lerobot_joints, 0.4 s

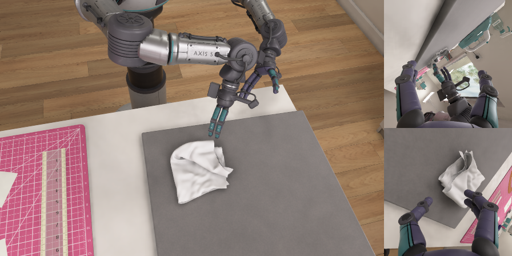R joints 103 35 70 76 -106 -97 121, 431 -279 916, 9 -55 -83, 11 -82 56, 45, tips 0 -28 96, 8 28 97, -8 29 97. L joints 73 1 103 47 132 34 -23, 466 -133 921, 23 -93 -29, 74 -3 67, 83, tips 0 50 95, 8 -49 96, -8 -49 96. Torso joints 271. Camera 583 -679 1510, -28 51 -82, 85 52 3
{"right_j1.pos": 102.7, "right_j2.pos": 34.7, "right_j3.pos": 69.8, "right_j4.pos": 76.0, "right_j5.pos": -106.2, "right_j6.pos": -97.0, "right_j7.pos": 120.8, "right_grip.pos": 54, "right_thumb_x.pos": 0.0, "right_thumb_y.pos": -28.2, "right_thumb_z.pos": 96.0, "right_index_x.pos": 7.6, "right_index_y.pos": 28.1, "right_index_z.pos": 96.8, "right_middle_x.pos": -7.6, "right_middle_y.pos": 28.6, "right_middle_z.pos": 97.0, "left_j1.pos": 73.3, "left_j2.pos": 1.1, "left_j3.pos": 103.2, "left_j4.pos": 47.0, "left_j5.pos": 131.6, "left_j6.pos": 34.3, "left_j7.pos": -22.8, "left_grip.pos": 100, "left_thumb_x.pos": 0.0, "left_thumb_y.pos": 50.1, "left_thumb_z.pos": 95.4, "left_index_x.pos": 7.6, "left_index_y.pos": -49.4, "left_index_z.pos": 96.5, "left_middle_x.pos": -7.6, "left_middle_y.pos": -49.4, "left_middle_z.pos": 96.5, "t1.pos": 271.1}

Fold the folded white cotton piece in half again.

{"right_j1.pos": 102.0, "right_j2.pos": 39.5, "right_j3.pos": 67.5, "right_j4.pos": 88.1, "right_j5.pos": -115.5, "right_j6.pos": -94.8, "right_j7.pos": 120.4, "right_grip.pos": 29, "right_thumb_x.pos": 0.0, "right_thumb_y.pos": -13.0, "right_thumb_z.pos": 93.0, "right_index_x.pos": 7.6, "right_index_y.pos": 15.8, "right_index_z.pos": 94.8, "right_middle_x.pos": -7.6, "right_middle_y.pos": 17.0, "right_middle_z.pos": 95.1, "left_j1.pos": 73.1, "left_j2.pos": 1.0, "left_j3.pos": 103.3, "left_j4.pos": 46.8, "left_j5.pos": 131.6, "left_j6.pos": 34.3, "left_j7.pos": -23.1, "left_grip.pos": 100, "left_thumb_x.pos": 0.0, "left_thumb_y.pos": 50.1, "left_thumb_z.pos": 95.4, "left_index_x.pos": 7.6, "left_index_y.pos": -49.3, "left_index_z.pos": 96.5, "left_middle_x.pos": -7.6, "left_middle_y.pos": -49.3, "left_middle_z.pos": 96.5, "t1.pos": 272.4}
